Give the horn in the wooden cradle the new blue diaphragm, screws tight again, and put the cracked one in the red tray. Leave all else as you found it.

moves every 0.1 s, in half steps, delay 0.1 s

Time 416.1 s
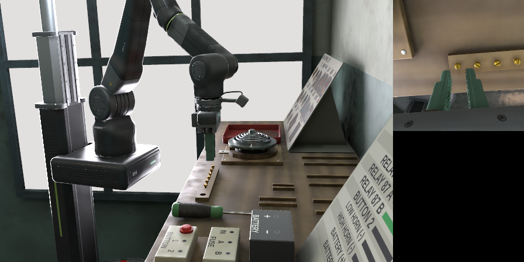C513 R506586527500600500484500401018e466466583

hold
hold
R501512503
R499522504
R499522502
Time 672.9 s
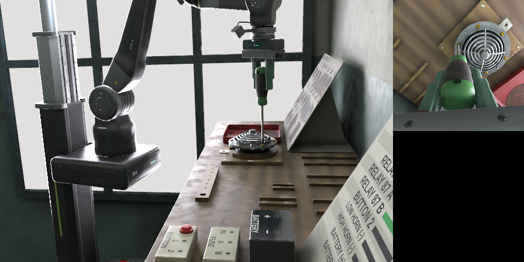C513 R543543545500600500453500588031e470463598

R498508499500610500500
R497506498500600500500
R498500499500562500500
R497492501500516500500
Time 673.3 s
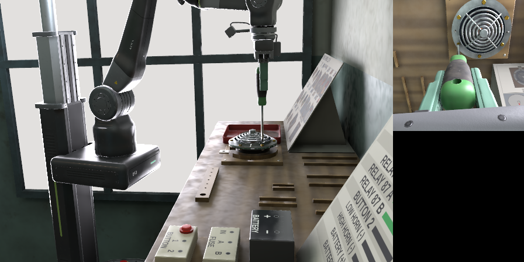C513 R543543544500600500518500598031e470463598

R498490503500458500500
R497490508500414500500
R497494508500396500500
R497498505500394500500
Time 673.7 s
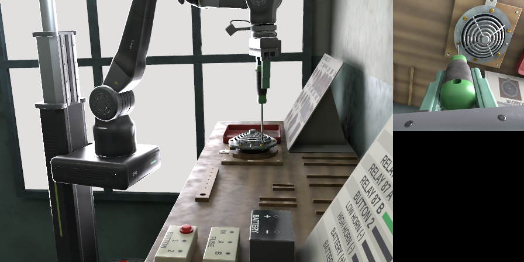C513 R543542545500600500466500594031e469463598

R498498503500394500500
R497498505500392500500
R495498504500392500500
R494498501500392500500
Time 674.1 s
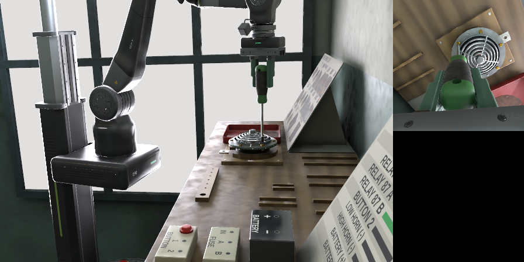C513 R543542546500600500408500538031e469462599

R494498501500392500500
R494498501500394500500
R493498500500394500500
R493498500500392500500
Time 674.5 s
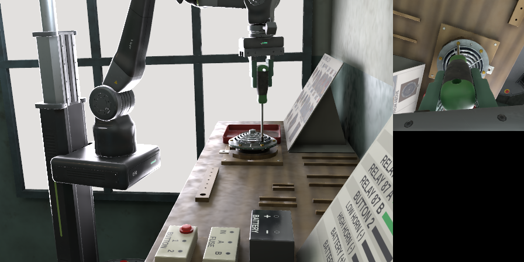C513 R542542546500600500409500458031e468462599

R496498499500392500500
R497498498500392500500
R497498498500392500500
R495498497498392499500
